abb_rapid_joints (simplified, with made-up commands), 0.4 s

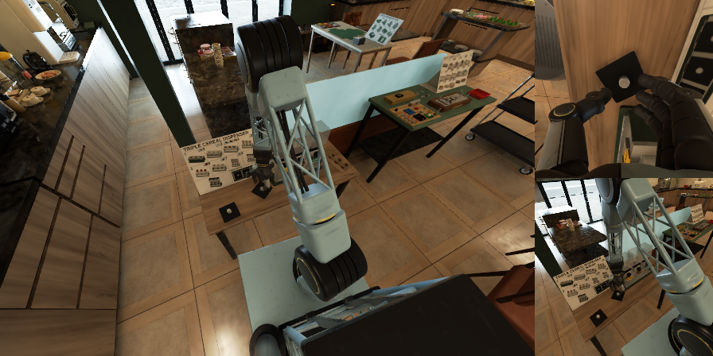R joints -11 40 -9 125 26 15 -31, 588 31 86, 4 2 -100, 98 18 4, 41, tips 0 -33 176, 30 31 178, 0 31 178, -30 32 178. Torso joints 555. Base. Camera 11 181 938, 57 -18 -80, -30 -96 0
MoveAbsJ [-10.5,39.6,-8.7,124.8,25.7,14.9,-31.2], v10, fine, tool0;
g_MoveTo 40.9;
Set_thumb [0.0,-33.0,175.6];
Set_index [30.3,31.5,178.2];
Set_middle [0.0,31.2,177.9];
Set_ring [-30.3,31.6,177.8];
Set_torso [555.2];
Set_base [0.0,0.0,0.0];

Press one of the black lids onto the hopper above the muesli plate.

MoveAbsJ [-9.6,42.6,-6.6,125.0,26.3,10.8,-31.5], v80, fine, tool0;
g_MoveTo 41.4;
Set_thumb [0.0,-33.5,175.7];
Set_index [30.3,31.8,178.3];
Set_middle [0.0,31.5,177.9];
Set_ring [-30.3,32.2,178.1];
